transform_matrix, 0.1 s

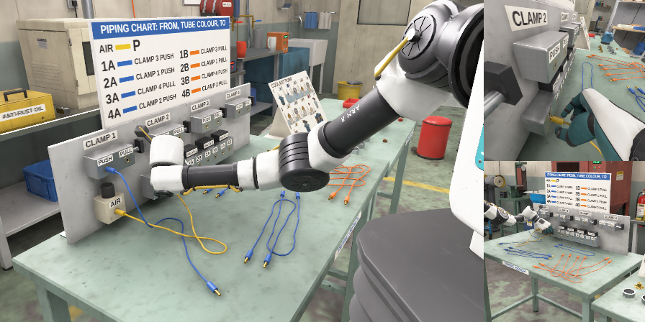R 389 -708 62, 36 -36 -86, -71 -70 -1, 10, tips 15 29 125, 15 64 126, 7 43 74, -10 41 66, -22 39 59. Base. Camera 374 247 528, -18 -91 -38, -98 20 1
matrix: 0.603 -0.710 0.365 0.389 -0.612 -0.704 -0.360 -0.708 0.513 -0.006 -0.859 0.062; gripper: 0.010; thumb: 0.015 0.029 0.125; index: 0.015 0.064 0.126; middle: 0.007 0.043 0.074; ring: -0.010 0.041 0.066; little: -0.022 0.039 0.059
base: 0.000 0.000 0.000

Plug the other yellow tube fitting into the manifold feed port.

matrix: 0.565 -0.751 0.342 0.383 -0.648 -0.660 -0.381 -0.702 0.512 -0.006 -0.859 0.061; gripper: 0.009; thumb: 0.014 0.029 0.125; index: 0.015 0.065 0.125; ring: -0.010 0.040 0.066
